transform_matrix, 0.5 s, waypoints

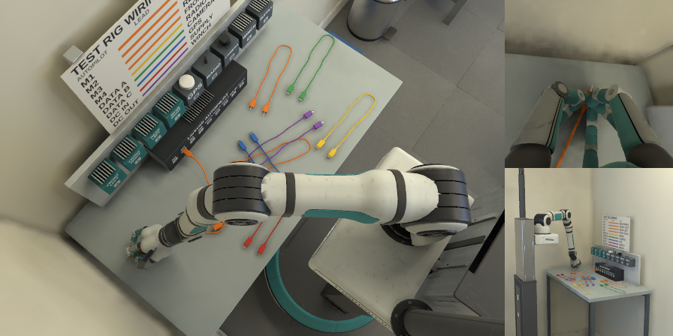R 563 454 875, 44 61 -66, 66 -72 -23, 8, tips 0 -12 139, 6 -3 136, 7 8 138, -3 14 141, -12 -11 141. Base. Camera 239 341 2126, 16 -24 -96, -79 -61 2
matrix: 0.615 0.657 0.436 0.563 0.333 -0.717 0.612 0.454 0.715 -0.231 -0.660 0.875; gripper: 0.008; thumb: 0.000 -0.012 0.139; index: 0.006 -0.003 0.136; middle: 0.007 0.008 0.138; ring: -0.003 0.014 0.141; little: -0.012 -0.011 0.141
base: 0.000 0.000 0.000

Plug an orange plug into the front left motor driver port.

matrix: 0.615 0.658 0.436 0.563 0.333 -0.717 0.612 0.454 0.715 -0.231 -0.660 0.885; gripper: 0.000; thumb: 0.000 -0.004 0.134; index: -0.005 0.002 0.128; middle: -0.004 -0.005 0.127; ring: 0.005 -0.006 0.125; little: 0.007 0.003 0.125
